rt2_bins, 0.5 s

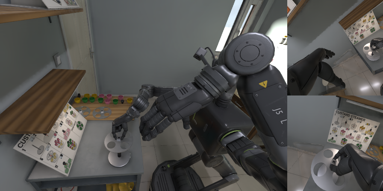R 547 -2 185, 7 39 -92, 99 -16 1, 8, tips 16 30 124, 16 60 126, 7 45 63, -10 43 56, -22 42 51. L 421 246 528, 0 0 -100, -100 0 0, 96, tips 15 12 123, 21 -106 124, 4 -106 125, -13 -107 122, -28 -104 102. Base. Camera 540 467 783, -18 -81 -56, -98 16 9

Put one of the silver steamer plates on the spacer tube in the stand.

0 128 128 122 128 128 128 255 128 128 128 128 128 128 128 128 128 128 128 128 128 128 128 128 128 128 128 128 128 0 128 128 128 128 128 128 128 128 128 128 128 128 128 128 128 128 128 128
